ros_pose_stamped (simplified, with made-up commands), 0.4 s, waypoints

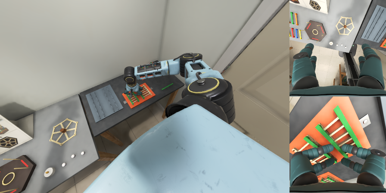R 447 -302 836, 8 -10 -99, 77 64 0, 15, tips 19 -16 109, 19 15 109, -19 15 109, -19 -15 109. L 533 249 1180, 0 0 -100, 0 -100 0, 112, tips 19 66 131, 19 -66 131, -19 -66 131, -19 66 131. Base. Head -47 57. Camera 102 -52 1432, 38 -40 -84, -73 -69 0
right_pose: {position: {x: 0.4469, y: -0.3020, z: 0.8356}, orientation: {x: 0.424, y: 0.903, z: -0.027, w: 0.057}}
right_gripper: {position: 0.0148}
right_thumb: {thumb_x: 0.0186, thumb_y: -0.0156, thumb_z: 0.1091}
right_index: {index_x: 0.0186, index_y: 0.0154, index_z: 0.1090}
right_middle: {middle_x: -0.0186, middle_y: 0.0151, middle_z: 0.1090}
right_ring: {ring_x: -0.0186, ring_y: -0.0152, ring_z: 0.1090}
left_pose: {position: {x: 0.5333, y: 0.2491, z: 1.1800}, orientation: {x: -1.000, y: 0.000, z: 0.001, w: 0.000}}
left_gripper: {position: 0.1117}
left_thumb: {thumb_x: 0.0186, thumb_y: 0.0661, thumb_z: 0.1310}
left_index: {index_x: 0.0186, index_y: -0.0661, index_z: 0.1310}
left_middle: {middle_x: -0.0186, middle_y: -0.0661, middle_z: 0.1310}
left_ring: {ring_x: -0.0186, ring_y: 0.0661, ring_z: 0.1310}
base: {forward: 0.0000, left: 0.0000, turn_left: 0.000}
head: {pan: -0.814, tilt: 0.987}

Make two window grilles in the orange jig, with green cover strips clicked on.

right_pose: {position: {x: 0.4521, y: -0.3027, z: 0.8347}, orientation: {x: 0.649, y: 0.752, z: -0.077, w: 0.088}}
right_thumb: {thumb_x: 0.0186, thumb_y: -0.0158, thumb_z: 0.1092}
right_index: {index_x: 0.0186, index_y: 0.0156, index_z: 0.1091}
right_middle: {middle_x: -0.0186, middle_y: 0.0144, middle_z: 0.1082}
right_ring: {ring_x: -0.0186, ring_y: -0.0151, ring_z: 0.1092}
left_pose: {position: {x: 0.5332, y: 0.2491, z: 1.1800}, orientation: {x: -1.000, y: 0.000, z: 0.001, w: 0.000}}
base: {forward: -0.0001, left: 0.0002, turn_left: 0.000}
head: {pan: -0.797, tilt: 0.987}
